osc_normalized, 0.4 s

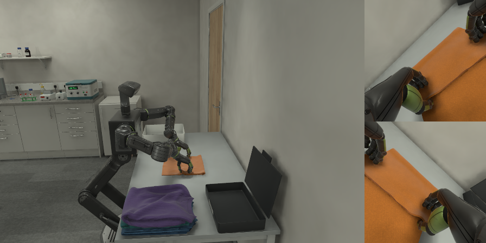R 414 -120 23, 2 1 -100, 99 13 2, 36, tips 15 22 124, 21 73 125, 4 73 125, -13 73 121, -27 75 109. L 414 94 22, 2 0 -100, -99 10 -2, 37, tips 15 -21 124, 21 -72 125, 4 -73 125, -13 -73 121, -27 -75 110. Base. Camera 377 -1648 852, 2 95 -30, 100 -2 -2

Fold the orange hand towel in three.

[-0.191, 0.001, 0.094, -0.014, 0.120, 0.000, 0.25, 0.000, 0.000, 0.000, 0.000, 0.000, 0.000, 0.000, 0.000, 0.000, 0.000, 0.000, 0.000, 0.000, 0.000, 0.000, -0.181, -0.005, 0.092, 0.017, 0.119, 0.000, 0.25, 0.000, 0.000, 0.000, 0.000, 0.000, 0.000, 0.000, 0.006, 0.000, 0.000, 0.000, 0.000, 0.000, 0.000, 0.000, 0.000, 0.000, 0.000]
